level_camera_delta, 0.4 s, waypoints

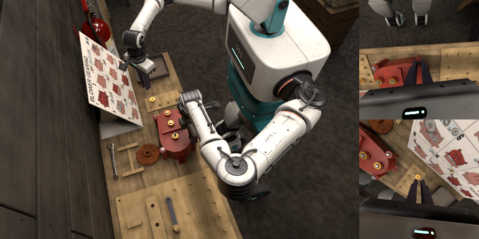R -211 875 728, 0 100 0, -75 0 66, 12. L -12 908 473, 0 100 0, 37 0 -93, 14. Base. Camera 1824, -6 85 53, 100 7 0

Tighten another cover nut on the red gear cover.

R500500500500500500488 L501500501501609500486 B500500500
